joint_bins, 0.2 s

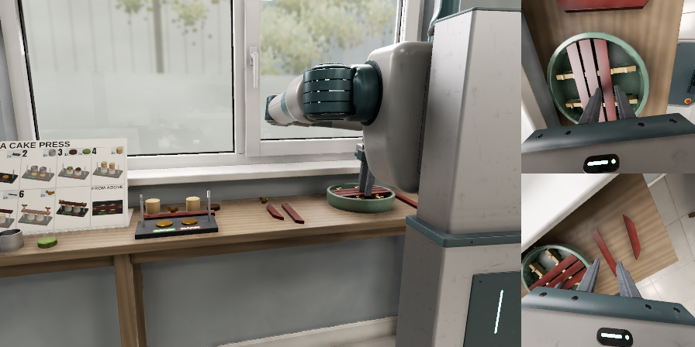R joints 78 48 -76 111 -96 97 -84, 569 -265 130, 0 0 -100, -58 -81 0, 39. L joints 84 7 -97 101 75 -86 16, 535 -73 60, 13 2 -99, -98 -17 -13, 31. Torso joints 654. Base. Camera -671 491 401, 97 -14 -21, -14 -99 0

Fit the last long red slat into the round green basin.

122 127 124 130 122 121 80 77 128 128 128 128 128 128 128 77 128 128 128 128
